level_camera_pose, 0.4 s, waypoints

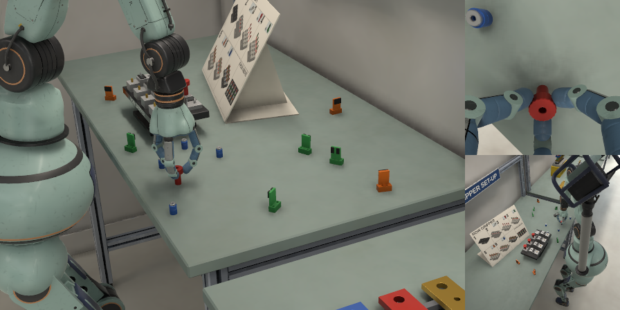R -158 688 1383, 0 100 0, 78 0 -63, 20, tips 0 -18 145, 16 9 145, -15 9 145. Base. Camera 724, -3 43 90, 100 6 0
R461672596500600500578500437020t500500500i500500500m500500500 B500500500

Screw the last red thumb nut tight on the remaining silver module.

R461671596500600500578500438005t500511495i485492492m515492492
